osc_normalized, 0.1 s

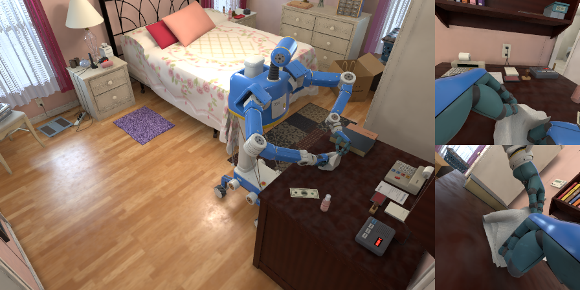R 542 -57 845, 21 38 -90, 43 79 44, 0, tips 21 44 80, 19 39 120, 6 44 75. L 591 -1 943, 24 -72 -66, -97 -22 -12, 0, tips 15 -36 125, 22 -49 125, 4 -50 125. Base. Camera 1011 -1387 2121, -55 51 -66, 69 72 -2

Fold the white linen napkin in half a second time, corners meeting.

[0.000, 0.000, 0.000, 0.000, 0.000, 0.000, 1.00, 0.000, 0.000, 0.000, 0.000, 0.000, 0.000, 0.000, 0.000, 0.000, 0.006, 0.005, -0.009, 0.029, 0.011, 0.000, 1.00, 0.000, 0.000, 0.000, 0.000, 0.000, 0.000, 0.000, 0.000, 0.000, 0.000, 0.000, 0.000]
